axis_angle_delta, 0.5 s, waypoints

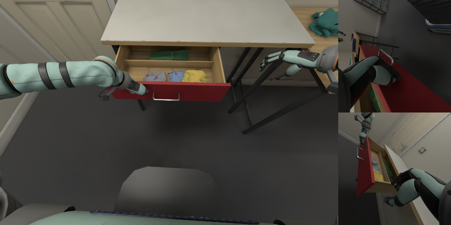R 515 -316 917, 19 21 -96, 64 71 28, 34, tips 12 16 104, 18 63 105, 3 63 105. L 512 155 778, 43 14 -89, 12 97 21, 0, tips 11 -43 102, 18 -38 104, 3 -42 104. Base. Head 3 50. Camera 191 3 1244, 44 3 -90, 5 -100 -1

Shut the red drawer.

right position: 0.0 0.0 0.0; rotation: 0.97 0.13 0.19 0.1; thumb: 0.0 0.1 0.0; index: 0.0 -0.1 0.0; middle: 0.0 0.0 0.0
left position: 7.4 0.0 0.2; rotation: 0.04 -1.00 -0.01 5.3; thumb: 0.6 -2.7 -1.8; index: -0.2 1.8 -1.1; middle: 0.1 0.9 -0.5
base: 0.0 0.0 0.0
